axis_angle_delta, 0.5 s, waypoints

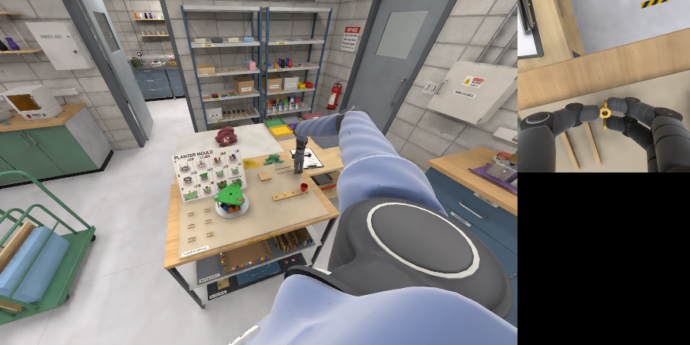R 675 -935 897, 0 0 -100, -75 66 0, 7, tips 0 -17 158, 15 12 160, -15 13 160. Base. Camera 119 -68 1737, 57 -50 -65, -66 -75 0

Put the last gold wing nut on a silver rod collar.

position: 0.2 0.8 2.4; rotation: 0.09 0.63 0.77 0.8; gripper: 0.0; thumb: 0.0 0.3 -0.2; index: 0.0 -0.3 -0.1; middle: 0.0 -0.3 -0.1
base: 0.0 0.0 0.0
